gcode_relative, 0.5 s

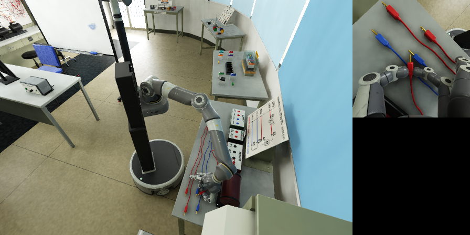R 229 -641 6, -38 4 -92, -12 99 9, 7, tips 0 -18 156, 30 112 167, 0 12 159, -30 118 162. Base. Camera -4 -1007 1062, 16 70 -70, 97 -25 -3

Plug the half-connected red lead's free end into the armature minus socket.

G91 G1 X0.3 Y-0.1 Z17.5 A0.0 B0.0 C0.0 S0.0
M100 (index) 0.0 -11.1 6.6
M100 (middle) 0.0 0.0 0.5
M100 (ring) 0.0 -6.9 4.5
